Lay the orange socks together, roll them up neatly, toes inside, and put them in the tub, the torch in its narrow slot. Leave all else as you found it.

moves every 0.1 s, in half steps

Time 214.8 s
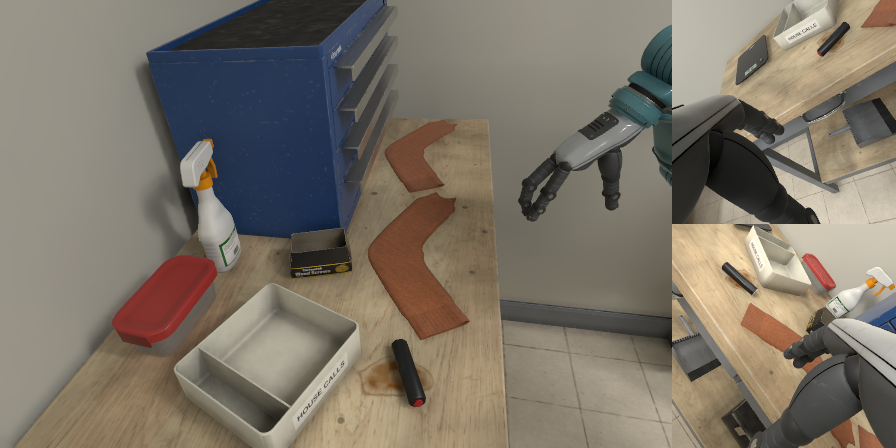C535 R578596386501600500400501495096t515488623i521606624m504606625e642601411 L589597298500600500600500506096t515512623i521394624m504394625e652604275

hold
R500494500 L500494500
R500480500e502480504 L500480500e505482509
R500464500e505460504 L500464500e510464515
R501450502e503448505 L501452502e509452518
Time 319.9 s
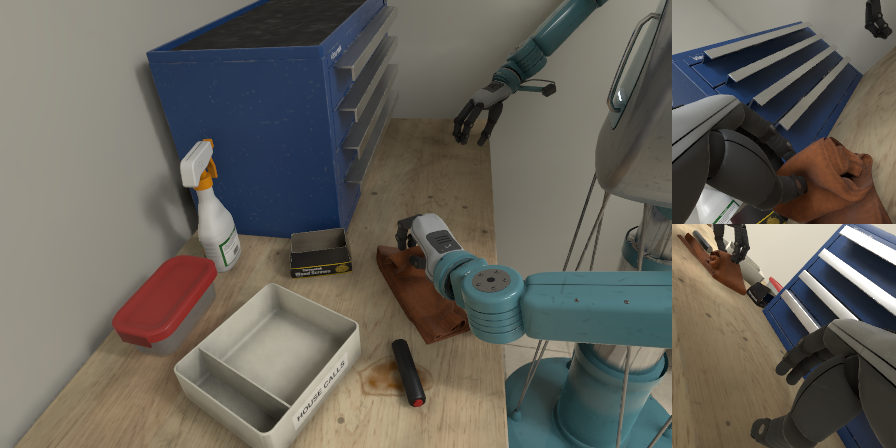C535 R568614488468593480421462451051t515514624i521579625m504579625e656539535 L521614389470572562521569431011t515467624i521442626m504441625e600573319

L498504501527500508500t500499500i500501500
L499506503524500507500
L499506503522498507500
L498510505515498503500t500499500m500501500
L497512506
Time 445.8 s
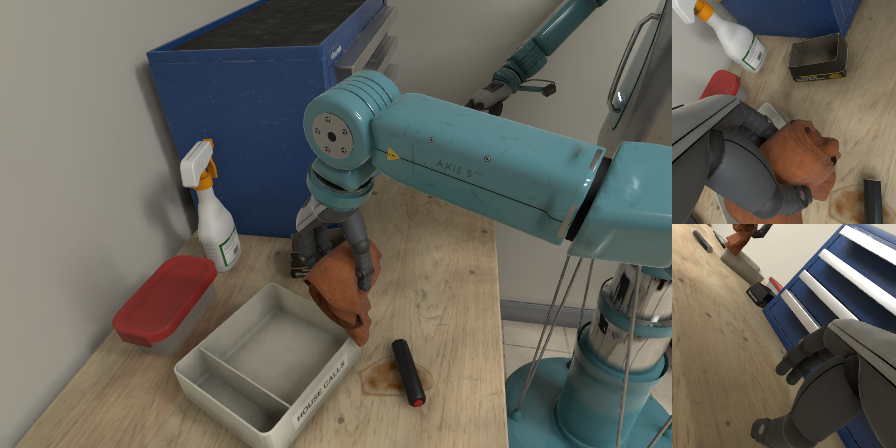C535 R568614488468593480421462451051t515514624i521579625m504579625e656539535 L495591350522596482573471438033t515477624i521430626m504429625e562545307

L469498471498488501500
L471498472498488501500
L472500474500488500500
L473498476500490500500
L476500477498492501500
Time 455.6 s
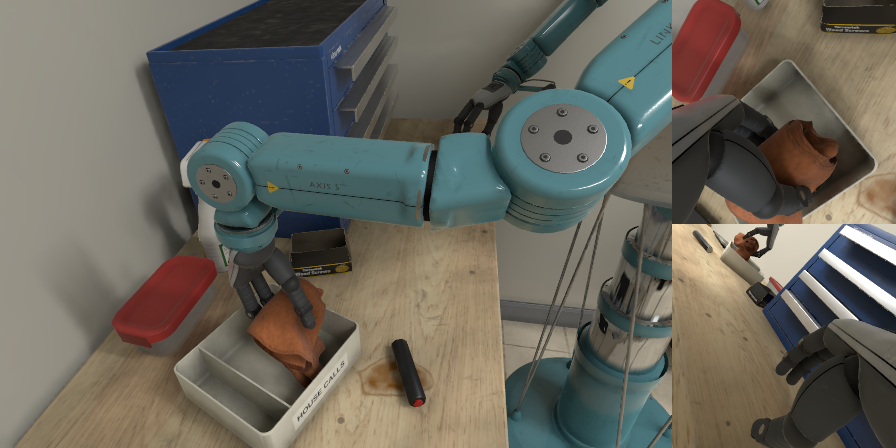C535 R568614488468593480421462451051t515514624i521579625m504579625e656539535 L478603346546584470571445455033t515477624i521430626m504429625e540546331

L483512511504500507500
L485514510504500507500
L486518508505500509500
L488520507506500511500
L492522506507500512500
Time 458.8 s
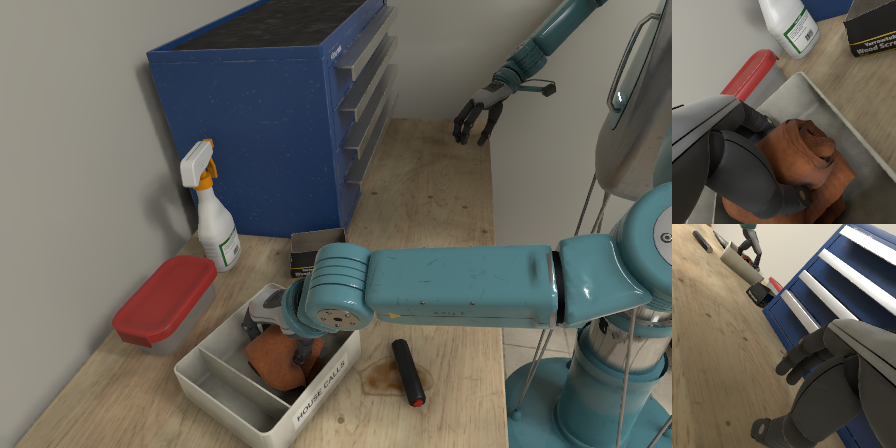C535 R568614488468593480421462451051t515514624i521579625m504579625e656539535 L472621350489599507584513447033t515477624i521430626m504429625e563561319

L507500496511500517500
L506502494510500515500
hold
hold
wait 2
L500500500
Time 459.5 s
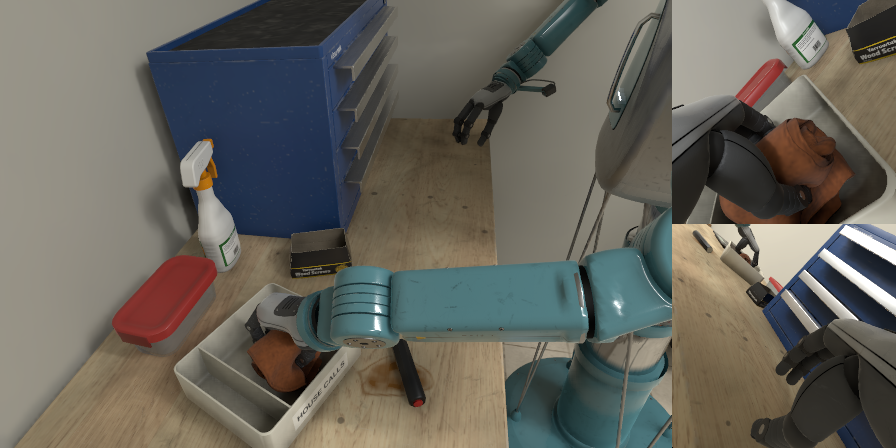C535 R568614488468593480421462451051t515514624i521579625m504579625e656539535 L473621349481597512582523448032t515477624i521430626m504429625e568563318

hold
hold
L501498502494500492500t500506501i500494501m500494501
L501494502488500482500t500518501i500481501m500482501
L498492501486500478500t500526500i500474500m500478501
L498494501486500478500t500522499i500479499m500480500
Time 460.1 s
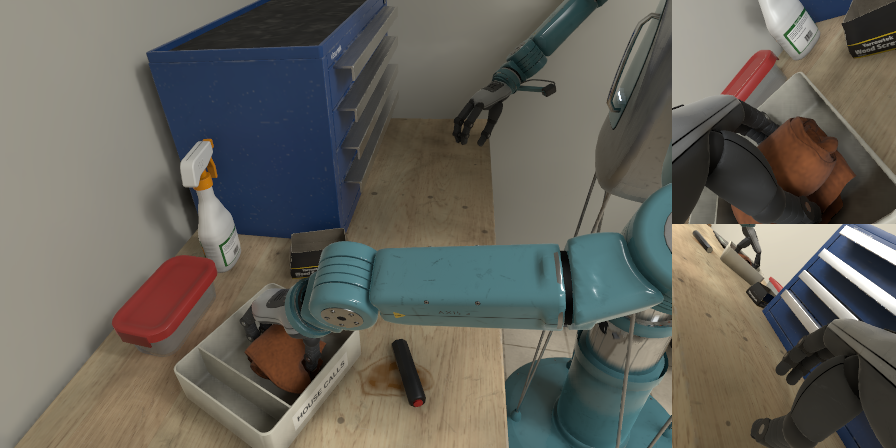C535 R568614488468593480421462451051t515514624i521579625m504579625e656539535 L473621350493600504584508446073t515497625i521408627m504410626e564560317

L498494501488500482500m500488499
L500492500492500486500
L500490500495500491500
L498484501497500495500
L498476501
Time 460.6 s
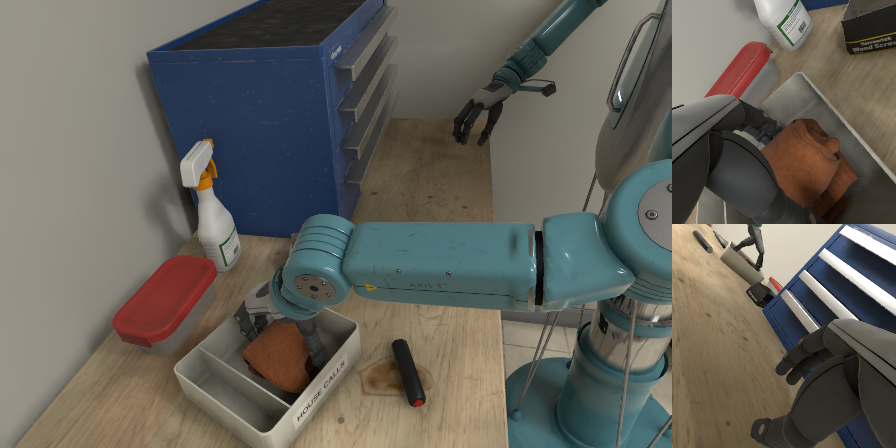C535 R568614488468593480421462451051t515514624i521579625m504579625e656539535 L473618349502600499584497446088t515505624i521402626m504401625e559556318

L500468500
L500458500
L500452500
L501448502
L502446499
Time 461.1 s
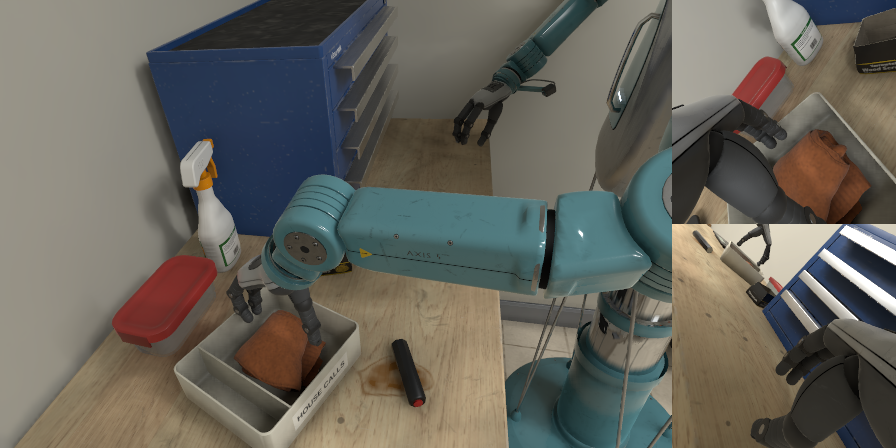C535 R568614488468593480421462451051t515514624i521579625m504579625e656539535 L473606350502600499584497446088t515505624i521402626m504401625e559551314

L504448495500496500500
L505452493500492500500
L505460488499488498500
L507470487499488498500
L504484491500492500500
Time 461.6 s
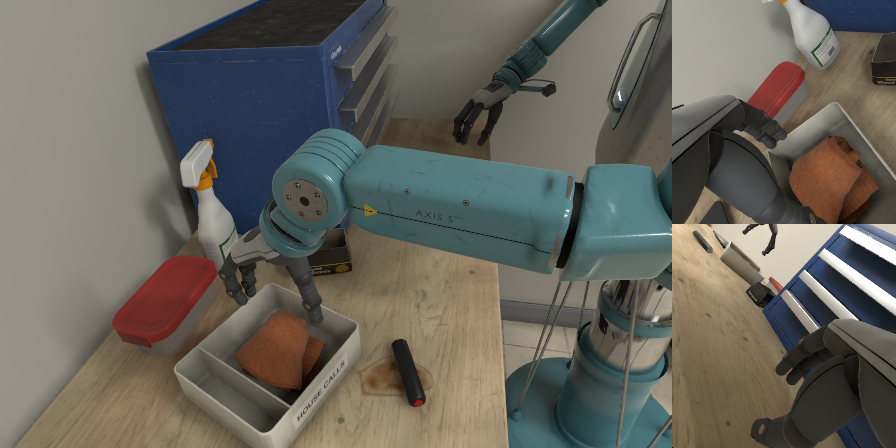C535 R568614488468593480421462451051t515514624i521579625m504579625e656539535 L475595347503600498588497453088t515505624i521402626m504401625e560546309

hold
L500500500
L500500500
hold
L508500498502496499500t500494500i500504500m500506500
L521500493505490497500t500489500i500510500m500511500
L533502489510484497500t500488500i500510500m500512500
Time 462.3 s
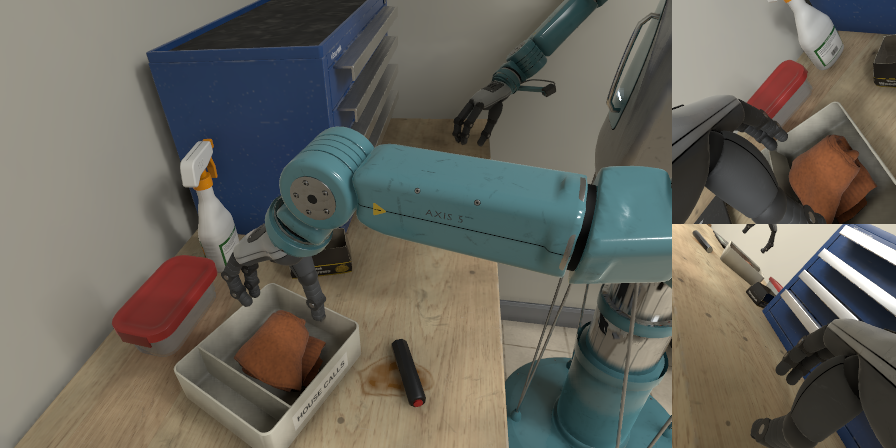C535 R568614488468593480421462451051t515514624i521579625m504579625e656539535 L476595346503600500590497457078t515500625i521407626m504407625e562547308

L540502485512480496500t500489500i500510500m500512500
L546504484513478495500t500496500i500509500m500505500
L550504482513476495500t500496500i500503500m500505500
L551506482513474495500t500497500i500503500
L554508482515474494500t500496500
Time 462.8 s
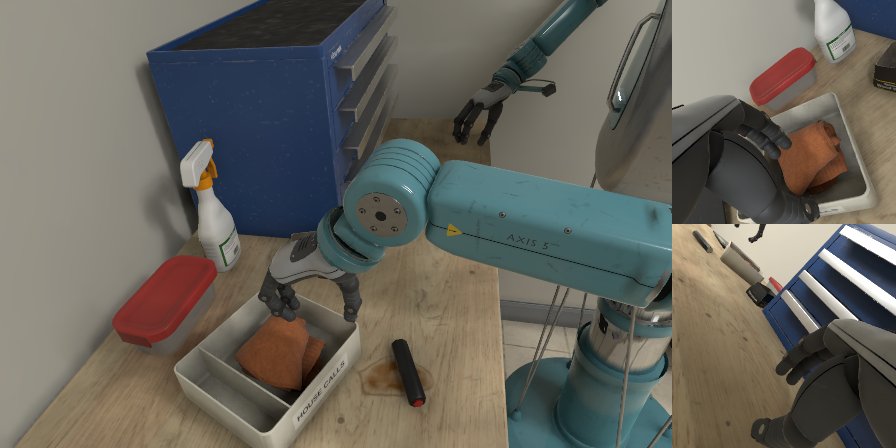C535 R568614488468593480421462451051t515514624i521579625m504579625e656539535 L489596342505599513597498476056t515489625i521418626m504418625e576553305

L557510483516474496500t500498500i500502500
L556514481517474498500t500495499i500505499m500503499
L557522483516474500500t500499500i500501500m500501500
L555530484517476502500
L553536485517478502500i500498500
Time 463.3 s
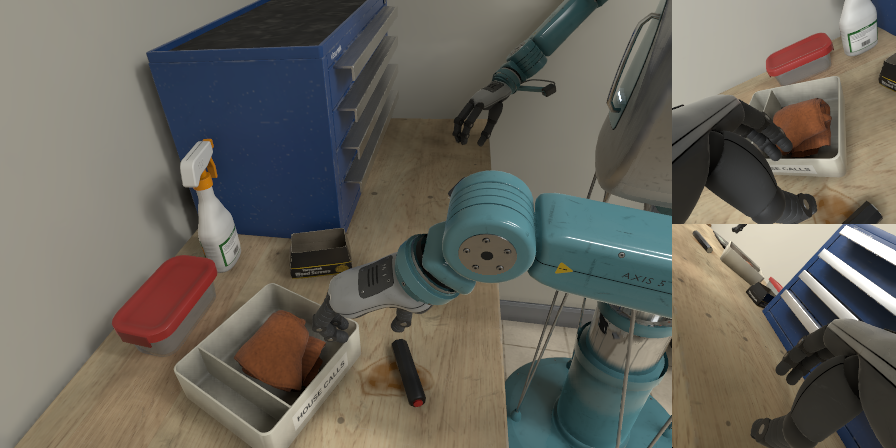C535 R568614488468593480421462451051t515514624i521579625m504579625e656539535 L503601339501596529600499499051t515486624i521420626m504420625e596562308

L550538487515478503500m500499500
L546536489514480501500
L542534489512482501500
L530526493510488502500
L514514497
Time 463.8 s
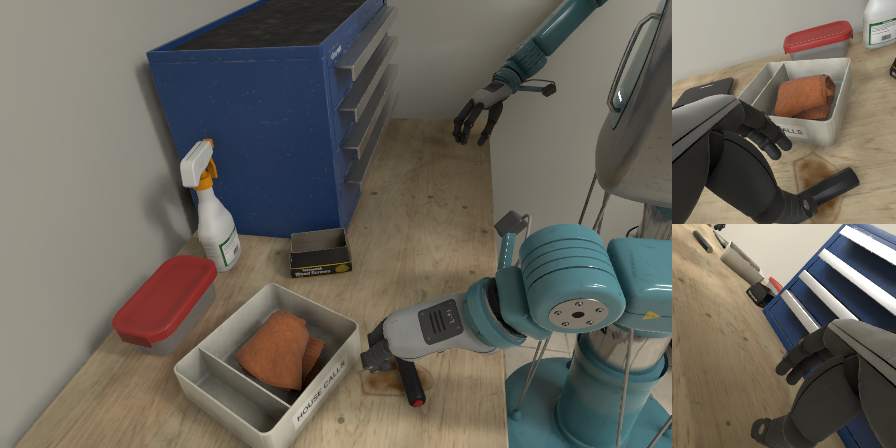C535 R568614488468593480421462451051t515514624i521579625m504579625e656539535 L514609336494592540599500515052t515486624i521420625m504419625e613567314

L504504498500498500500
hold
hold
L500512500
L499524498
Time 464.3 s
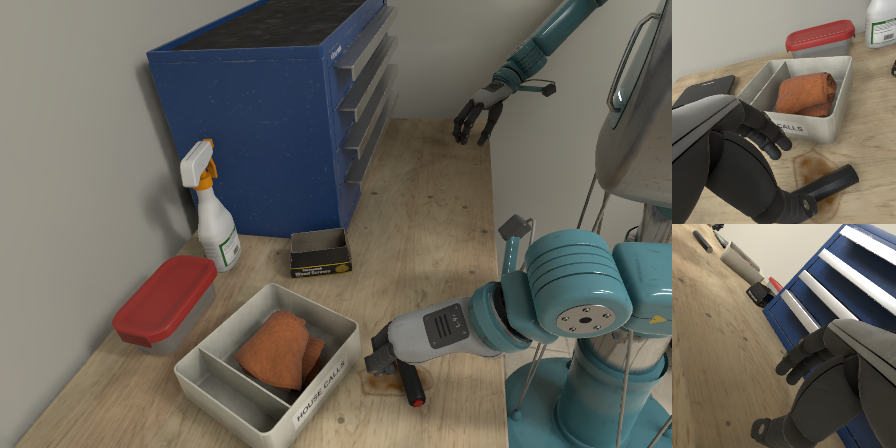C535 R568614488468593480421462451051t515514624i521579625m504579625e656539535 L514610336493592540599500516052t515486624i521420625m504419625e613567315

L499532498
L499536498
L500538500
L500538500
L500534500
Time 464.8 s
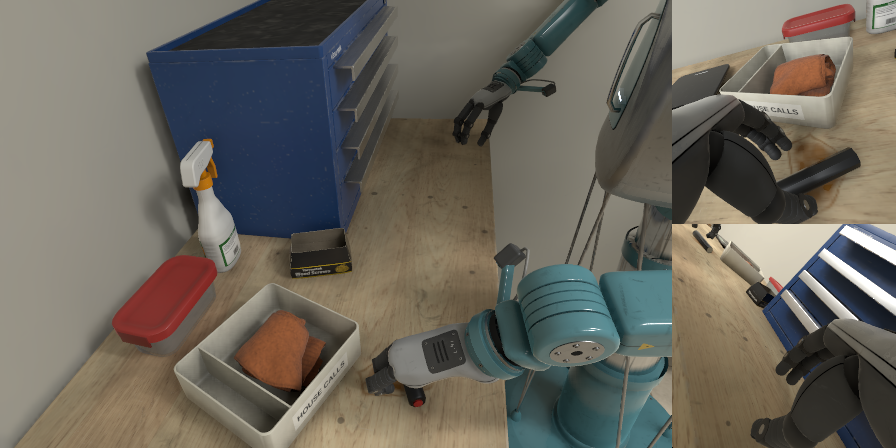C535 R568614488468593480421462451051t515514624i521579625m504579625e656539535 L514620336494591540599500516052t515486624i521420625m504419625e613569317

L499528498
L500518500502502499500
hold
L500500500500500500500
hold
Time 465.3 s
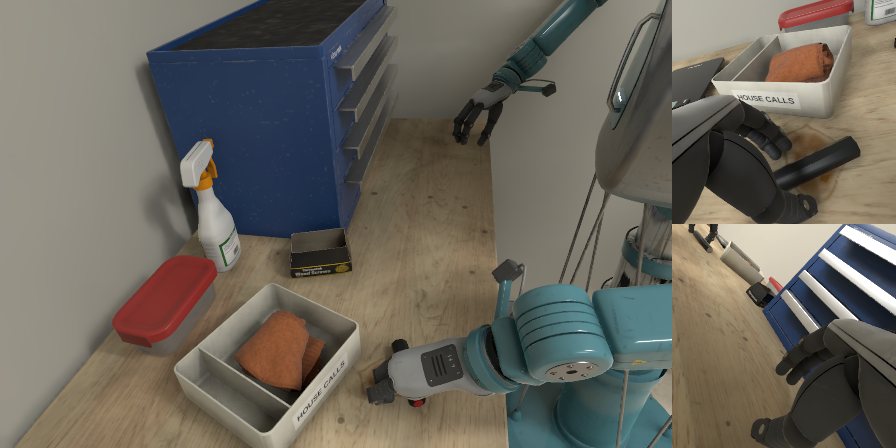C535 R568614488468593480421462451051t515514624i521579625m504579625e656539535 L514624336494591541599499515052t515486624i521420625m504419625e612570317

hold
Lt500495500i500505500m500505500
L497498499
Lt500495500i500505500m500505500
Lt500496500i500505500m500505500
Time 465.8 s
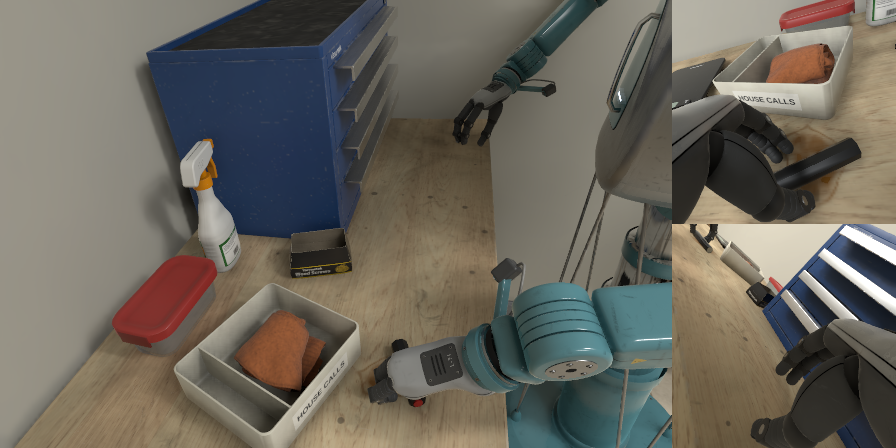C535 R568614488468593480421462451051t515514624i521579625m504579625e656539535 L514623335494591540599499516042t515482625i521425625m504425625e612570317

Lt500496500i500505500m500505500
Lt500496500i500505500m500505500
Lt500496500i500505500m500505500
Lt500495500i500505500m500505500
Lt500495500i500505500m500505500
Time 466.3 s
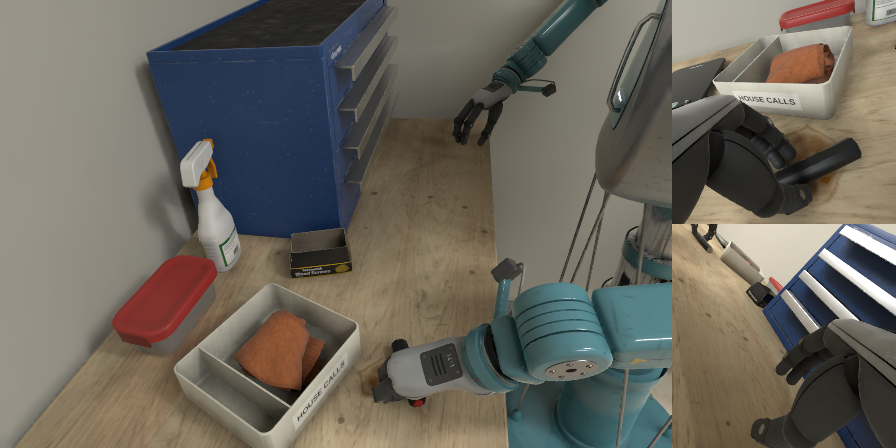C535 R568614488468593480421462451051t515514624i521579625m504579625e656539535 L514623335494591540599499516028t515476625i521433625m504433625e612570317

Lt500495500i500505500m500505500
Lt500495500i500505500m500505500
Lt500495500i500505500m500505500
Lt500495500i500505500m500505500
Lt499500500m500500499
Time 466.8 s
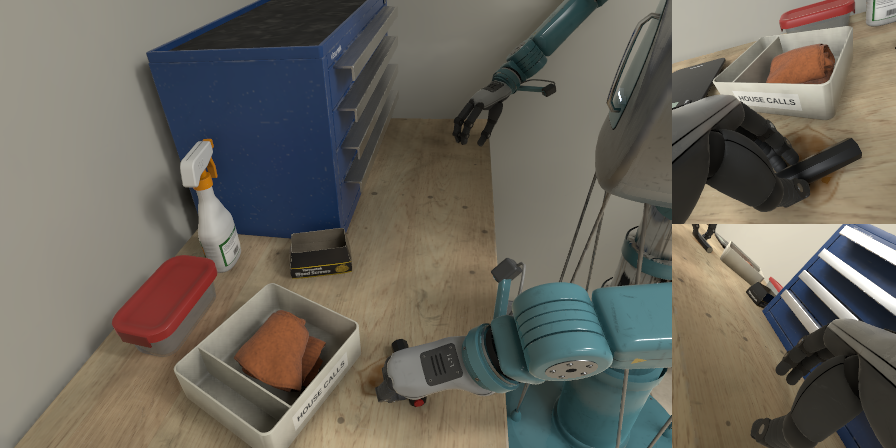C535 R568614488468593480421462451051t515514624i521579625m504579625e656539535 L514623335494591540599500516018t516471625i521439626m504438626e612570317

Lt500489497i500506498m500503498
Lt501479493i500511496m500506497
Lt503472489i499515493m500509496
Lt502474490
Lt501483494i499509497m501510497
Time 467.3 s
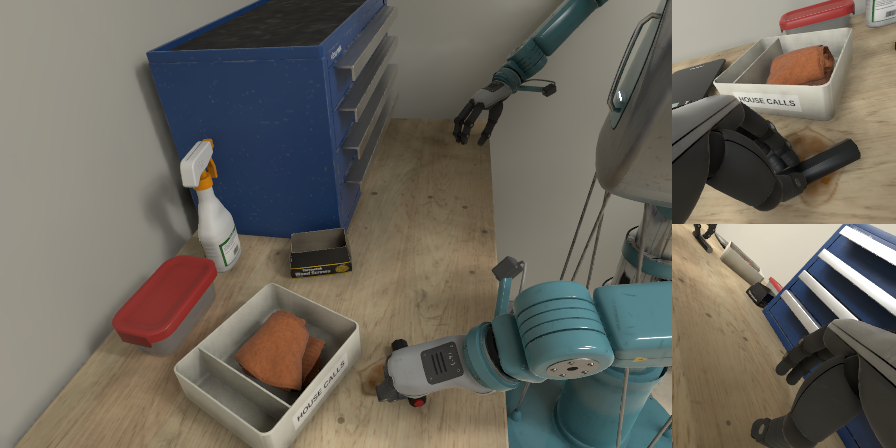C535 R568614488468593480421462451051t515514624i521579625m504579625e656539535 L514623336494591541599500516010t516465623i521443624m503438625e612570317

Lt500486496
Lt500486495
Lt500486495i500507497m500509496
hold
L500500500
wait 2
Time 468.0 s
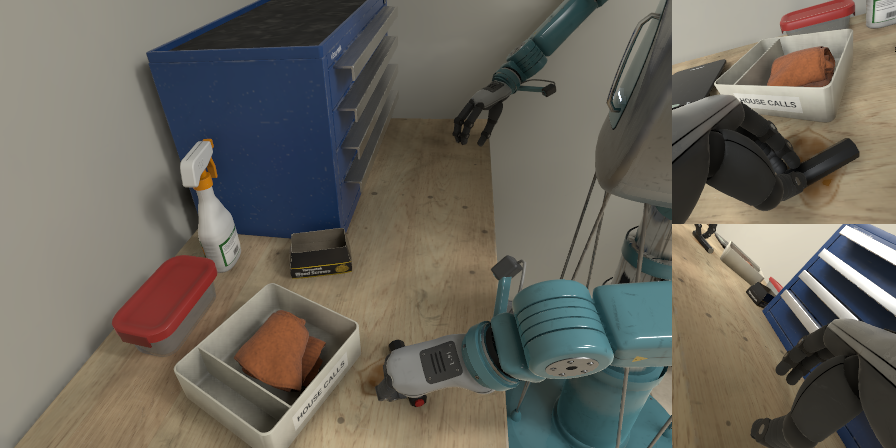C535 R568614488468593480421462451051t515514624i521579625m504579625e656539535 L514622335494591541599500516007t517464623i521445624m504439625e612569317

Lt499488496
L500500500
hold
Lt498491498i499503500
Lt500493498i500501500m501503499
Lt499498500i500498501m500501500
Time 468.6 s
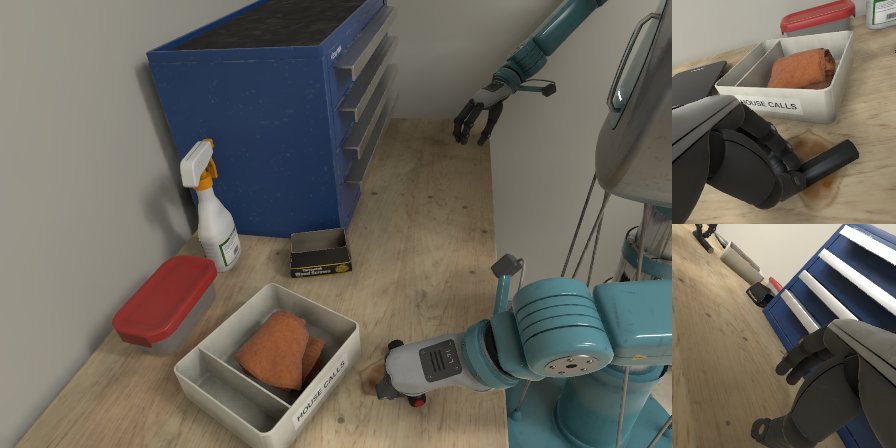C535 R568614488468593480421462451051t515514624i521579625m504579625e656539535 L514622335494591540599500516005t516464623i521446624m504441625e612569317

Lt499500500i500496501m500499500
Lt499506501i500490502m500495501
Lt499513501i500485502m500490501
Lt499513501i500486501m500489501
Lt499510500m500492500
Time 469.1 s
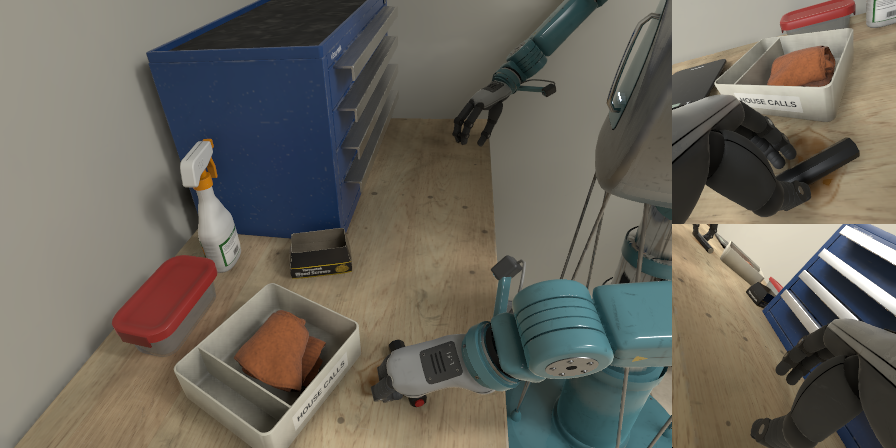C535 R568614488468593480421462451051t515514624i521579625m504579625e656539535 L514622335494591540599499516030t515476625i521430626m504430626e612569317

hold
Lt500502500
hold
L501504502493500499500
L500508504484500500500
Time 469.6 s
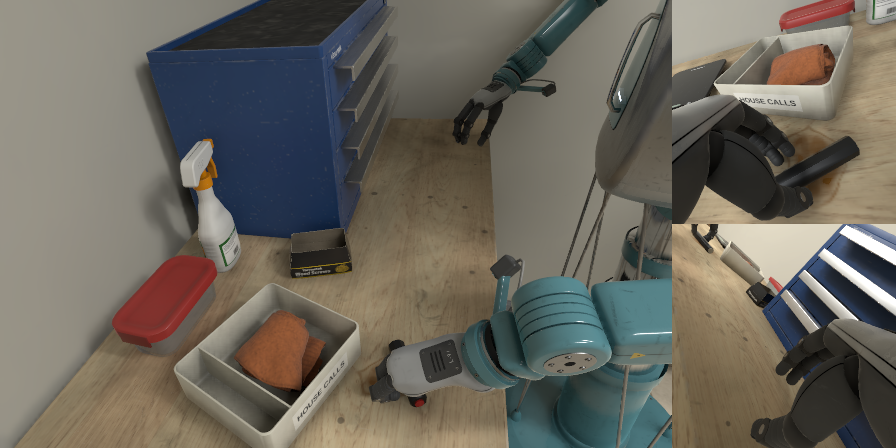C535 R568614488468593480421462451051t515514624i521579625m504579625e656539535 L514623335494593537599500516036t515479625i521428626m504428626e612570317

L501508506478500498500
L501506506476500497500
L500502504480498497500
hold
hold
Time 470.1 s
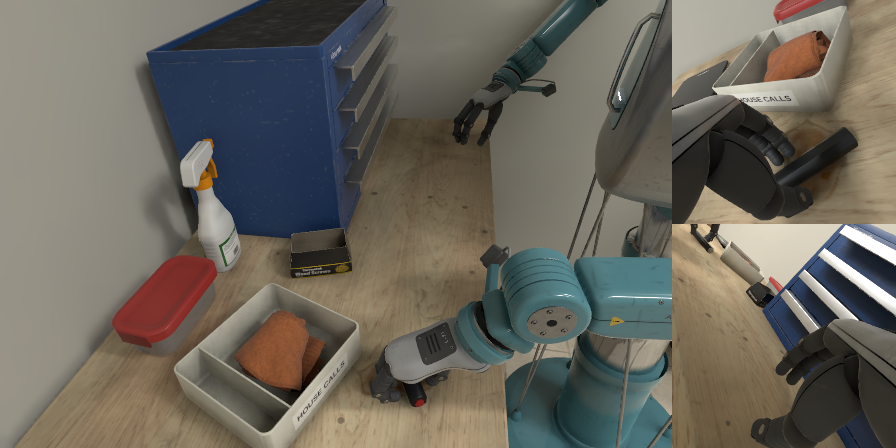C535 R568614488468593480421462451051t515514624i521579625m504579625e656539535 L514624336496597523599501517036t515479625i521428626m504428626e612572321

hold
Lt500496500i500504500m500504500
L500502500t500494500i500506500m500506500
Lt500494500i500506500
Lt500495500i500506500m500506500
Lt500495500i500506500m500506500
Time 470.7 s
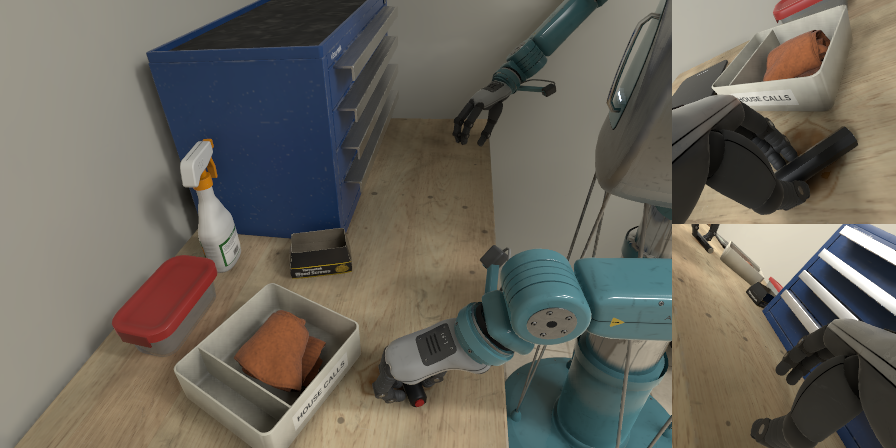C535 R568614488468593480421462451051t515514624i521579625m504579625e656539535 L514624336496597523599501516022t515472625i521436626m504435626e612572321

Lt500495500i500506500m500506500
Lt500500499i500502500m500506500
Lt500495499i500505499m500502499
Lt501487496i500509497m500503498
Lt502479494i500513495m500504497
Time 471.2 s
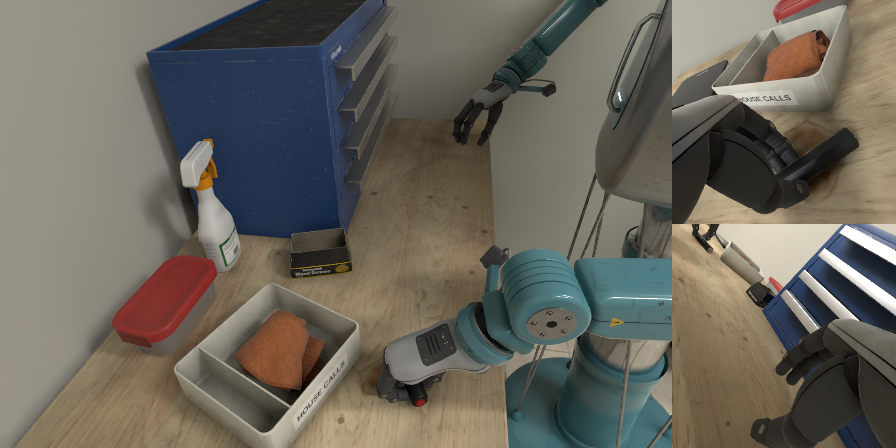C535 R568614488468593480421462451051t515514624i521579625m504579625e656539535 L514624336496597523599500516017t515471624i521439626m504438625e612572321

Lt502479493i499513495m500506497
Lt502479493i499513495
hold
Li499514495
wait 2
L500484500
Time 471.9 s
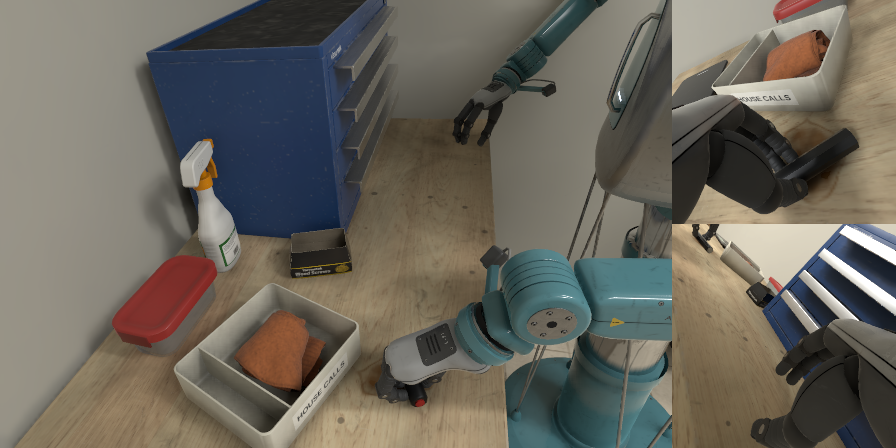C535 R568614488468593480421462451051t515514624i521579625m504579625e656539535 L514624336496597523599500516016t515470624i521439626m504439625e612572321

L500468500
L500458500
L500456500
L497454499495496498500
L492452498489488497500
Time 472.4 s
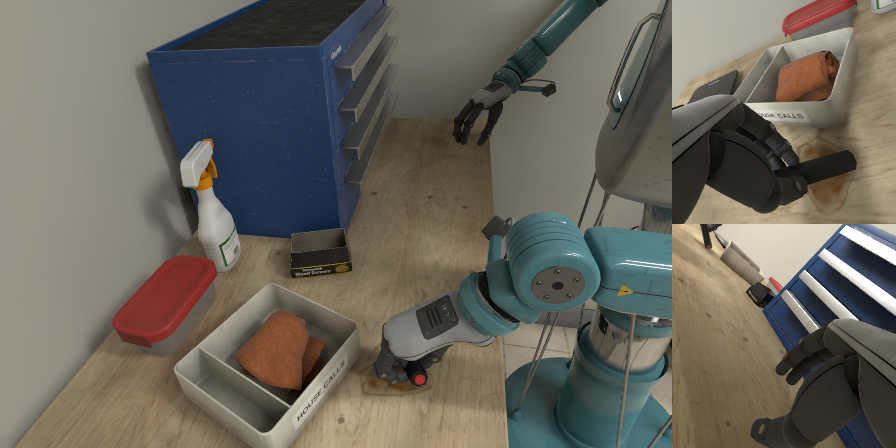C535 R568614488468593480421462451051t515514624i521579625m504579625e656539535 L514613336496598521598500519013t515468624i521442625m503438625e611571318

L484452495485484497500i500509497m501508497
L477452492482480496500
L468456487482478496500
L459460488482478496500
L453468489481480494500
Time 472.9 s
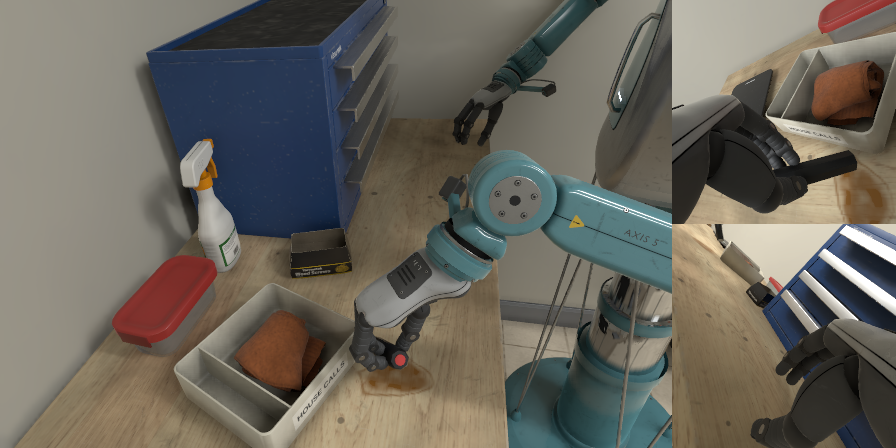C535 R568614488468593480421462451051t515514624i521579625m504579625e656539535 L506602333497600505593502536013t515468624i521442625m504438626e600573319

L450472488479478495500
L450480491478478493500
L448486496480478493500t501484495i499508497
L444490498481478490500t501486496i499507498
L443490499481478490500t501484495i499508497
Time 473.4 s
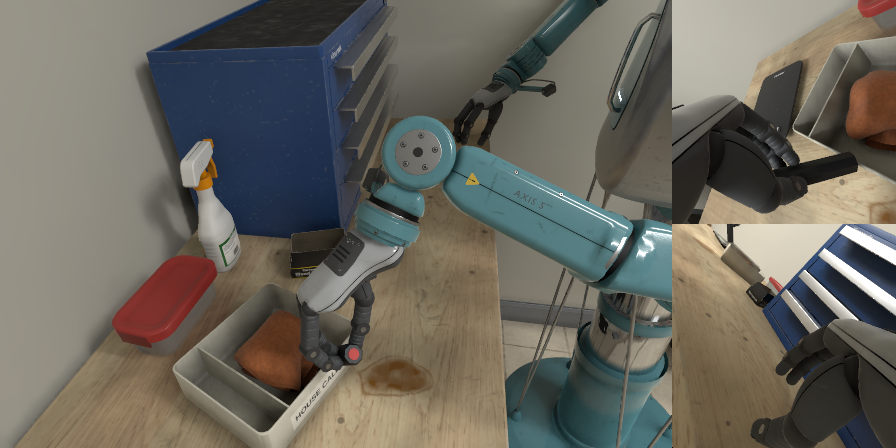C535 R568614488468593480421462451051t515514624i521579625m504579625e656539535 L493597330505599487584503554014t515468624i521442625m504438626e578572322

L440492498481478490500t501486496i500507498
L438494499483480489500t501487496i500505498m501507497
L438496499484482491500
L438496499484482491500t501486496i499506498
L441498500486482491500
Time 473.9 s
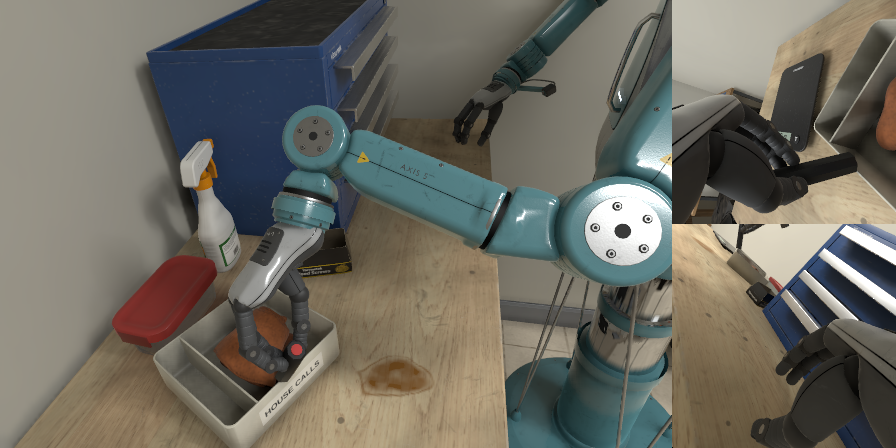C535 R568614488468593480421462451051t515514624i521579625m504579625e656539535 L477596330518595473574505568014t515469624i521442625m505438626e556566332

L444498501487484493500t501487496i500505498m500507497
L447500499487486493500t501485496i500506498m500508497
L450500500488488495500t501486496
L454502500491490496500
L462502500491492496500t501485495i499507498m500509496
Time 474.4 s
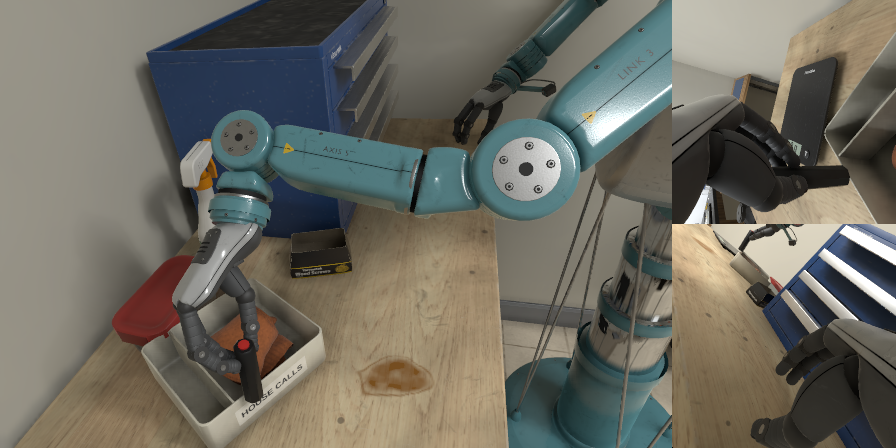C535 R568614488468593480421462451051t515514624i521579625m504579625e656539535 L464595329527590467565508575011t516467624i521445624m504437626e540557346

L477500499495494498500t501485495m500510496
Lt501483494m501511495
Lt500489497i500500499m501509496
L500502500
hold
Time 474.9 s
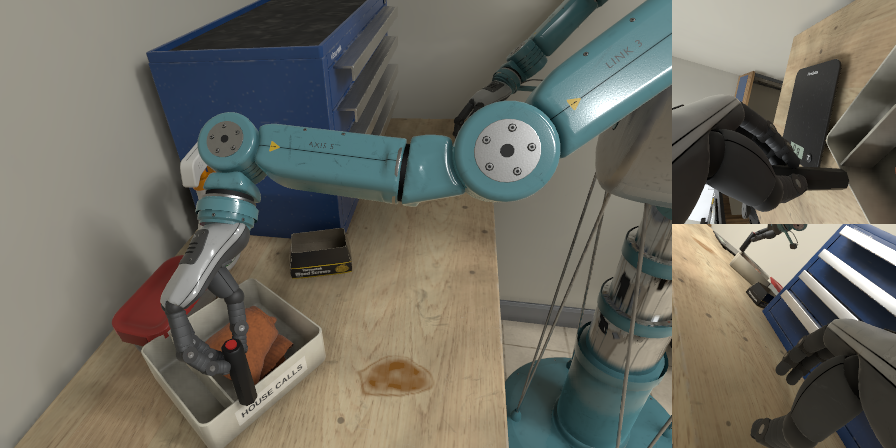C535 R568614488468593480421462451051t515514624i521579625m504579625e656539535 L463595329528590466564509576011t516467624i521445623m504437626e536554350

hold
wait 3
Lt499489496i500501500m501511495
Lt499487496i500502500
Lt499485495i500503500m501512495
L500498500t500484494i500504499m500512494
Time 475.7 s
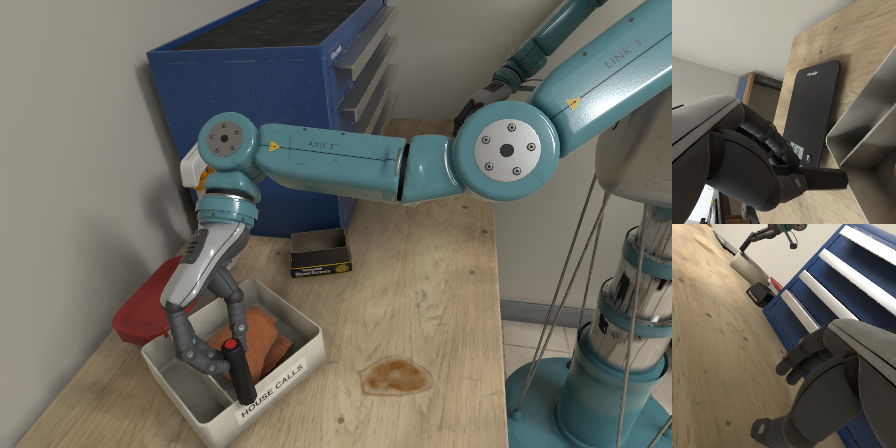C535 R568614488468593480421462451051t515514624i521579625m504579625e656539535 L462595329528590466564509576010t516466624i521445624m504437626e536554350

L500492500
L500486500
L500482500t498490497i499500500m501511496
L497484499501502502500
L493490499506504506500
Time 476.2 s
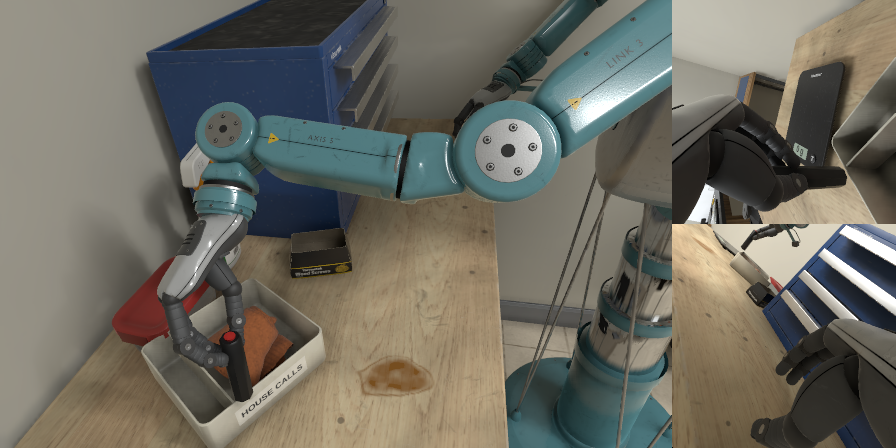C535 R568614488468593480421462451051t515514624i521579625m504579625e656539535 L462592329528590466564509576010t517466624i521445624m503437626e536553349

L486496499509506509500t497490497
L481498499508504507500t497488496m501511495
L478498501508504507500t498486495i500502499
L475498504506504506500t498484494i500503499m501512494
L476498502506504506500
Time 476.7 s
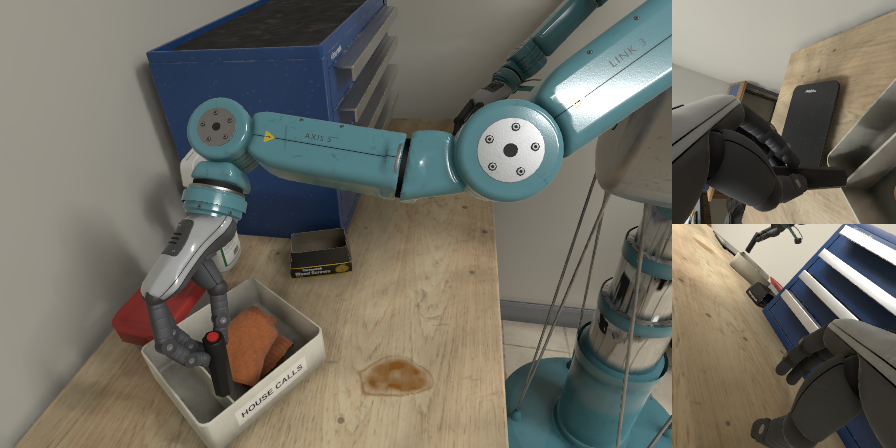C535 R568614488468593480421462451051t515514624i521579625m504579625e656539535 L457592330521594472567508574010t516466624i520445624m503438626e536552349

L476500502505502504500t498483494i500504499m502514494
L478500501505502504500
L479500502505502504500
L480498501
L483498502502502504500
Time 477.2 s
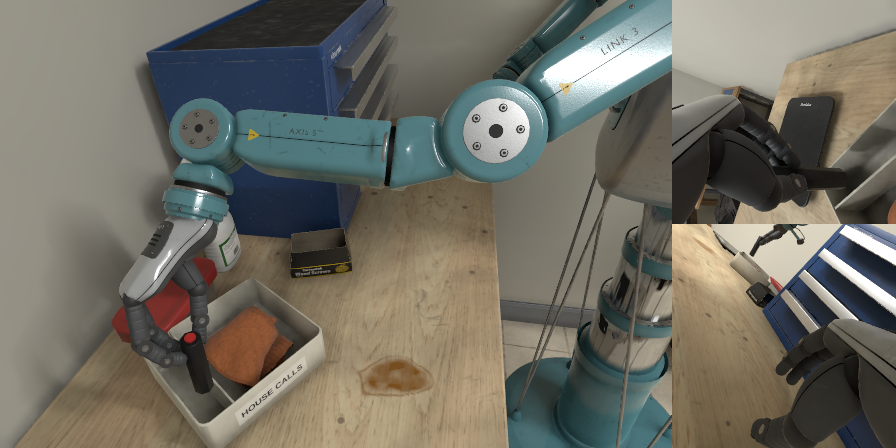C535 R568614488468593480421462451051t515514624i521579625m504579625e656539535 L451592330517595475568507573010t516466624i521445624m505437626e533548352

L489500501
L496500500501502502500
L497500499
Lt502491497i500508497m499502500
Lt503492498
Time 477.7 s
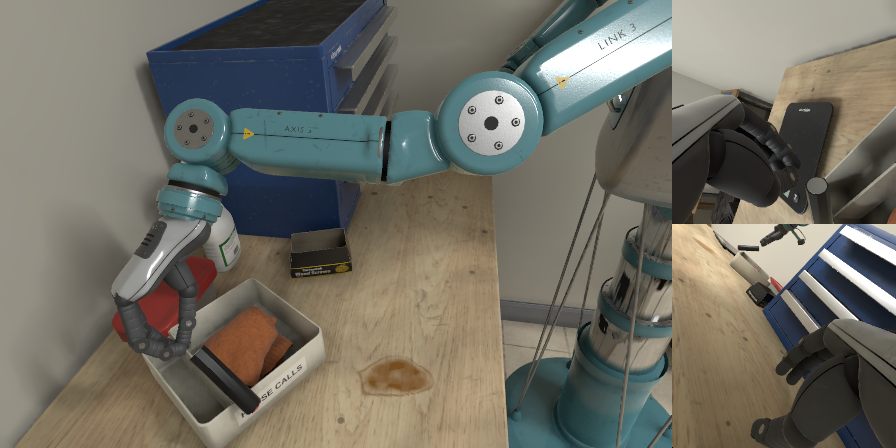C535 R568614488468593480421462451051t515514624i521579625m504579625e656539535 L450592330515596476569507572000t514456621i521447624m505448622e532547352

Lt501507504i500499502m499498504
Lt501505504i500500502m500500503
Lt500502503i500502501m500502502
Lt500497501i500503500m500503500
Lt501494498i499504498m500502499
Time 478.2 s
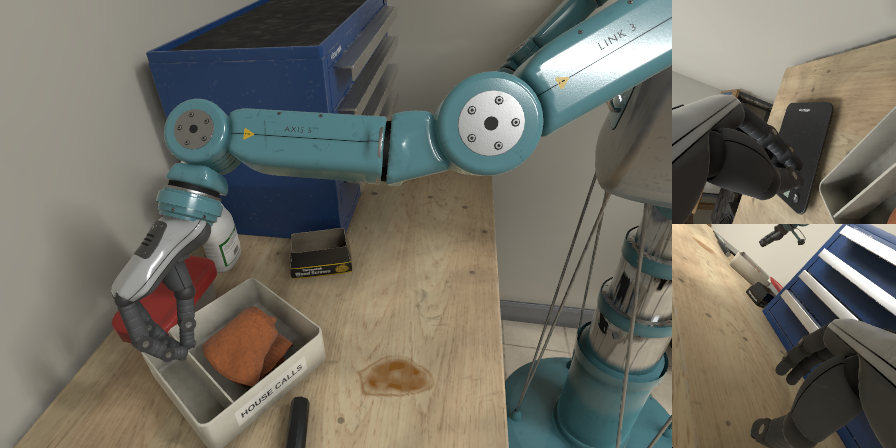C535 R568614488468593480421462451051t515514624i521579625m504579625e656539535 L450592330515596476569507572000t515460625i521448626m504448625e532547352

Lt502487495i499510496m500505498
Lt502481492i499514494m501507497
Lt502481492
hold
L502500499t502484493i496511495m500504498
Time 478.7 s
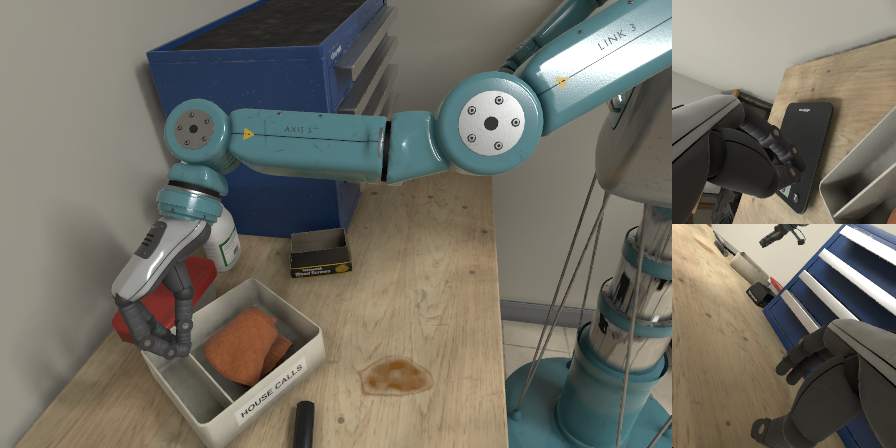C535 R568614488468593480421462451051t515514624i521579625m504579625e656539535 L450592330515596476569507572000t515455623i525452625m505451624e532547352

L507500496503506501500t502494497i496503498m499497500
L514500492505514502500t501513501i498487501m499488501
L522500490507518501500t501523501i499475501m500478501
L527502490508520502500t501525502i500480501
L527504490508522502500t500518501i499483500m500484500
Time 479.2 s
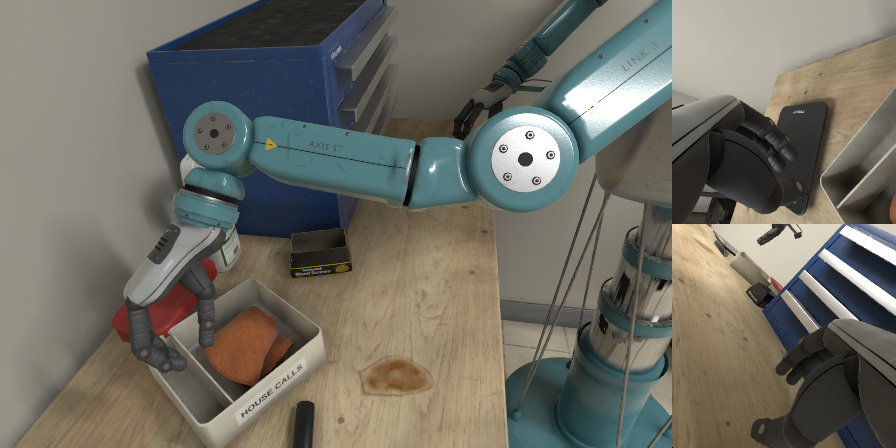C535 R568614488468593480421462451051t515514624i521579625m504579625e656539535 L454592329512597478577505564028t515474624i522431626m504432626e539554343

L528504489508524502500t500509500m500491500
L533506489510526502500
L537506489510528502500
L537510489510528502500
L537510489511528503500
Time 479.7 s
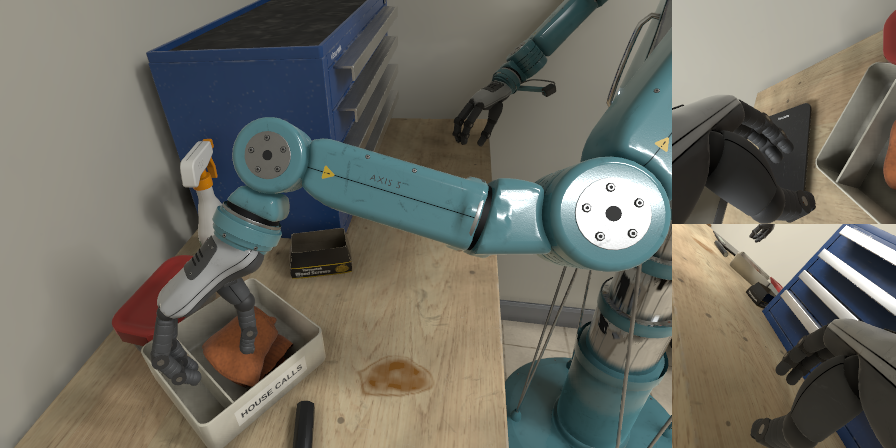C535 R568614488468593480422462451051t515514624i521579625m504579625e656539535 L462594326505599484590503544045t515483624i521423626m504423625e552560330

L539512488511526503500
L539514488510526502500
L539518488512528501500
L536522487512528501500
L536534487509526500500
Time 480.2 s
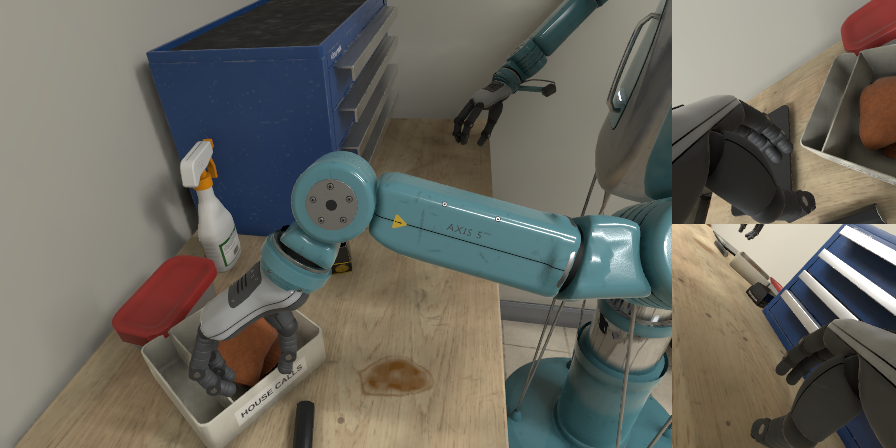C535 R568614488468593480421462451051t515514624i521579625m504579625e656539535 L472598323500600493598502521045t515483624i521423626m504423625e566564320

L536544490506522499500
L532550492506520499500
L528550494506518499500
L524548494506516499500
L520540494504512500500
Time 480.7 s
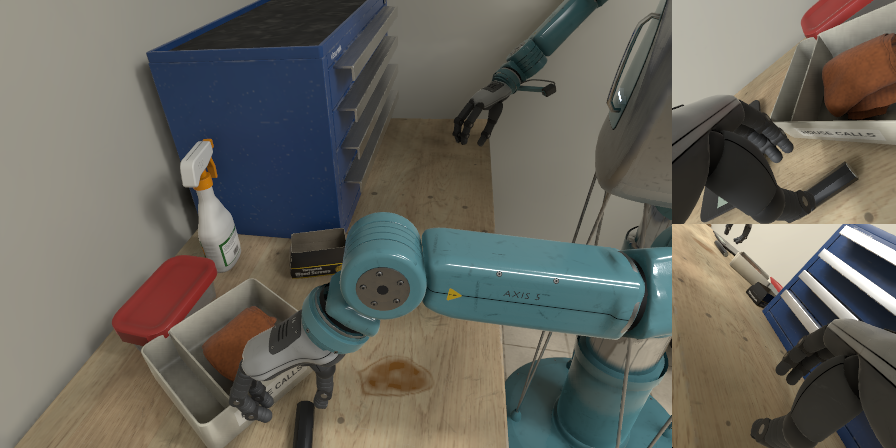C535 R568614488468593480421462451051t515514624i521579625m504579625e656539535 L480610321500600499600500503045t515483624i521423626m504423625e575566317

L512524496
L504508500500502500500
hold
hold
hold
L499514498
